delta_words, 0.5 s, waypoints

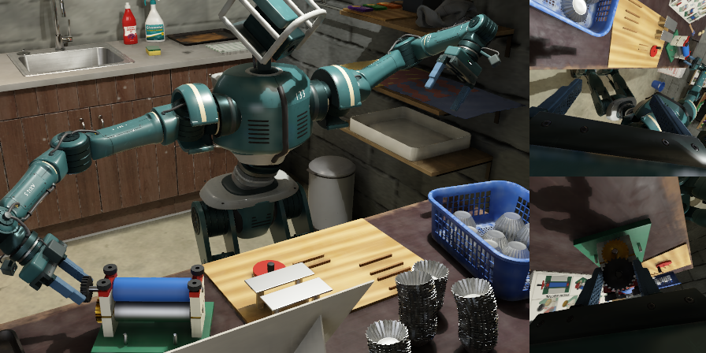R -372 742 1071, 70 71 3, 1 -5 100, 48. L 478 505 1625, -51 79 -35, -72 -61 -32, 110. Base. Camera 851, 0 42 91, 100 0 0

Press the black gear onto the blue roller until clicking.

R right 18 tipnear 1 ccw 1 close 10 L right 1 down 1 tipaway 0 B500500500
